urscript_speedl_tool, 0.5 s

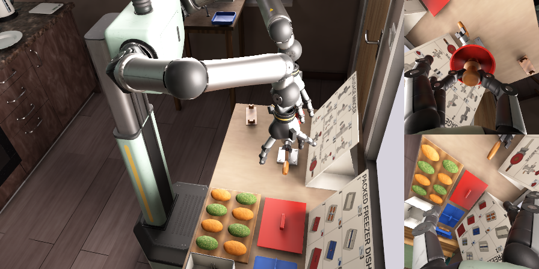R 160 867 835, -1 100 -1, 92 1 38, 123, tips 0 -71 145, 23 99 132, 0 69 147, -23 102 129. L 227 878 1067, 5 100 -6, -60 7 80, 16, tips 0 18 144, 23 -77 145, 0 -16 146, -23 -78 145. Base. Camera 1154, -8 67 74, 99 11 0

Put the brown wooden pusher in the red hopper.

speedl(in_tool([0.000, 0.000, 0.000, 0.00, 0.00, 0.00]), a=5) # right
rq_move(8) # right
set_thumb([0.000, 0.000, 0.000]) # right
set_index([0.000, 0.000, 0.000]) # right
set_middle([0.000, 0.000, 0.000]) # right
set_ring([0.000, 0.000, 0.000]) # right
speedl(in_tool([-0.001, 0.001, 0.022, 0.00, 0.00, 0.00]), a=5) # left
rq_move(253) # left
set_thumb([0.000, 0.000, 0.000]) # left
set_index([0.000, 0.000, 0.000]) # left
set_middle([0.000, 0.000, 0.000]) # left
set_ring([0.000, 0.000, 0.000]) # left
set_base([0.000, 0.000, 0.000])
